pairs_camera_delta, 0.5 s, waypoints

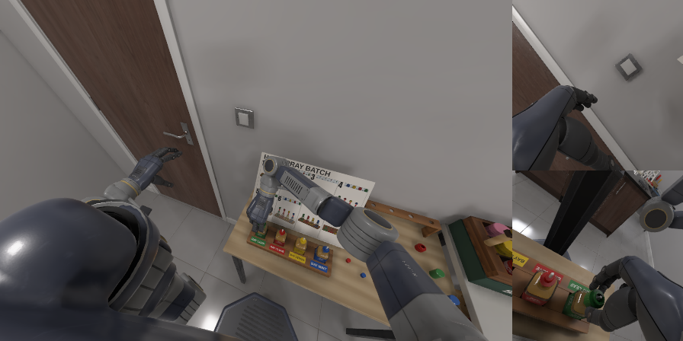R 24 204 652, -1 67 74, -49 65 -59, 25, tips 15 26 125, 24 65 126, 7 66 125, -10 40 66, -22 39 59. L -286 -5 596, 27 -1 96, -27 96 9, 96, tips 15 12 123, 21 -106 124, 4 -106 125, -13 -107 122, -28 -104 102. Base. Camera 731, 0 -67 -74

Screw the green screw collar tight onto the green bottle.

R: position x=+0 y=-1 z=+0 rotation rx=+0.0 ry=+15.2 rz=+16.7 grip=-17 thumb thumb_x=+3 thumb_y=+21 thumb_z=-7 index index_x=-2 index_y=-11 index_z=-4 middle middle_x=-1 middle_y=-10 middle_z=-5 ring ring_x=+0 ring_y=+0 ring_z=-3 little little_x=+1 little_y=+1 little_z=-2 | L: position x=+0 y=+0 z=+0 | base forward=+0 left=+0 turn_left=+0.0
